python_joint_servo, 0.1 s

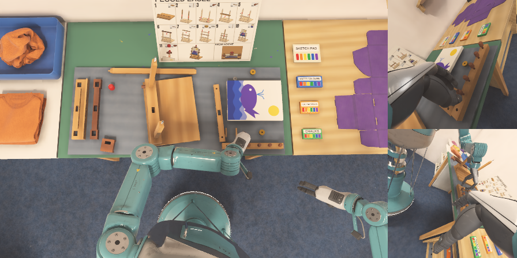R joints 44 71 -44 103 107 -69 -62, 410 -321 140, 0 0 -100, 16 99 0, 96, tips 15 -12 123, 21 106 124, 4 106 125. L joints 57 15 -73 98 20 -83 65, 493 0 81, -1 0 -100, -99 15 0, 22, tips 15 -28 125, 24 -65 125, 6 -65 125. Torso joints 330. Base. Camera 306 129 1154, 16 6 -98, 37 -93 0
right.servo_j([0.760, 1.242, -0.763, 1.792, 1.862, -1.208, -1.084])
right.gripper.move(0.096)
right.move_thumb(0.015, -0.012, 0.123)
right.move_index(0.021, 0.106, 0.124)
right.move_middle(0.004, 0.106, 0.125)
left.servo_j([1.002, 0.264, -1.273, 1.717, 0.353, -1.454, 1.139])
left.gripper.move(0.022)
left.move_thumb(0.015, -0.028, 0.125)
left.move_index(0.024, -0.065, 0.125)
left.move_middle(0.006, -0.065, 0.125)
torso.move(0.330)
base.move(0.000, 0.000, 0.000)

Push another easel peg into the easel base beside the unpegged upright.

left.servo_j([0.981, 0.262, -1.284, 1.686, 0.329, -1.417, 1.141])
left.gripper.move(0.023)
left.move_thumb(0.015, -0.027, 0.124)
left.move_middle(0.006, -0.066, 0.125)
